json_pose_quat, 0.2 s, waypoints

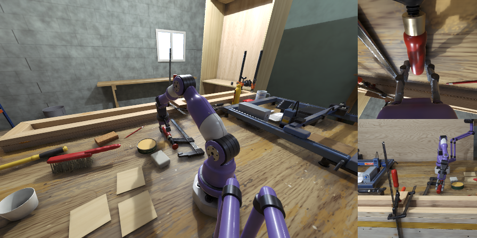R 321 -321 29, 9 -37 -92, 74 65 -18, 33. Camera 28 312 438, 27 -86 -43, -95 -30 0
{"arm": {"position": [0.321, -0.321, 0.029], "rotation": [0.119, 0.392, 0.899, -0.154], "gripper": 0.033}}

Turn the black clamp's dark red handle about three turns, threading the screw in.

{"arm": {"position": [0.324, -0.319, 0.029], "rotation": [0.040, 0.349, 0.881, -0.315], "gripper": 0.023}}
